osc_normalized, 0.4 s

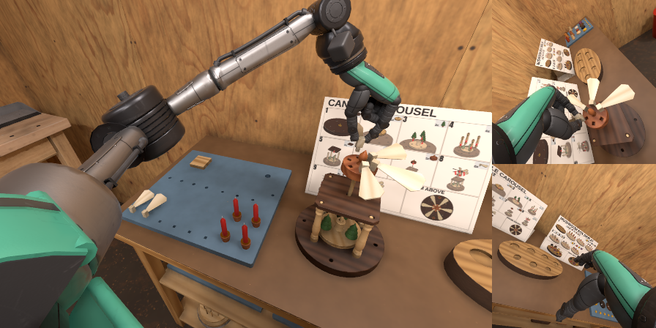R 382 -415 332, 25 0 -97, 97 0 25, 96, tips 15 -12 123, 21 106 124, 4 106 125, -13 107 122, -28 104 102. L 548 110 287, 1 4 -100, -40 92 4, 1, tips 15 -35 124, 16 -57 125, 7 -45 63, -10 -43 56, -22 -42 51. Base. Head 36 32. Camera 108 53 508, 64 50 -58, 59 -80 -5

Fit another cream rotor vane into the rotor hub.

[0.000, 0.000, 0.000, 0.000, 0.000, 0.000, -1.00, 0.000, 0.000, 0.000, 0.000, 0.000, 0.000, 0.000, 0.000, 0.000, 0.000, 0.000, 0.000, 0.000, 0.000, 0.000, -0.005, -0.035, -0.043, -0.017, -0.012, 0.021, 1.00, 0.000, 0.000, 0.000, 0.000, 0.000, 0.000, 0.000, 0.000, 0.000, 0.000, 0.000, 0.000, 0.000, 0.000, 0.000, 0.000, 0.000, 0.000, 0.000, 0.000]
